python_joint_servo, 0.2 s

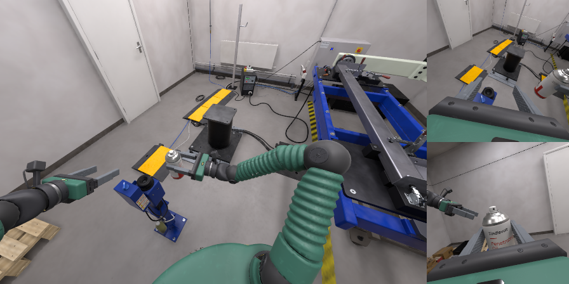R joints 54 43 58 132 110 54 4, 522 3 1070, 54 84 7, 84 -55 0, 65. L joints 26 -1 -3 120 68 47 79, 531 252 1101, 72 -38 -58, -46 -89 0, 82. Torso joints 566. Base. Head -20 45. Camera 112 -29 1555, 66 -24 -71, -34 -94 0
right.servo_j([0.937, 0.757, 1.009, 2.305, 1.927, 0.937, 0.074])
right.gripper.move(0.065)
left.servo_j([0.459, -0.012, -0.048, 2.103, 1.189, 0.828, 1.386])
left.gripper.move(0.082)
torso.move(0.566)
base.move(0.000, 0.000, 0.000)
head.move(-0.350, 0.784)

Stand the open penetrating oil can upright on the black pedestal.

right.servo_j([0.936, 0.754, 1.011, 2.309, 1.933, 0.939, 0.069])
right.gripper.move(0.055)
left.servo_j([0.462, -0.014, -0.051, 2.106, 1.192, 0.832, 1.380])
base.move(0.024, -0.036, -0.063)
